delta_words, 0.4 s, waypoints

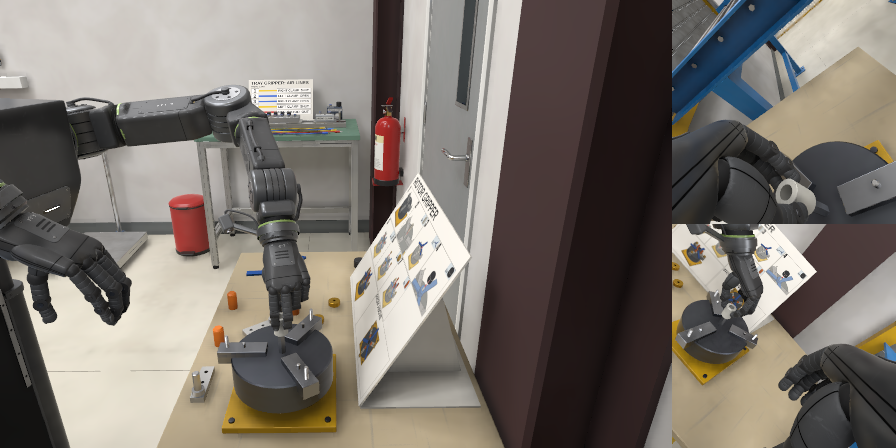R -275 267 423, 0 100 0, 98 0 17, 55, tips 12 5 105, 18 73 105, 3 73 105, -10 73 102, -23 75 91. L -91 397 596, 0 100 0, -26 0 97, 14, tips 12 -24 104, 20 -51 106, 4 -51 105, -9 -35 47, -18 -35 43. Base. Camera 542, 0 38 93, 100 1 0

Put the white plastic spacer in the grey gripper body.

R right 0 close 1t501500500i500500500m500500500r500500500l500501500 L down 29 close 14t501482494i498511496m500509496r500500500l500500500 B500500500
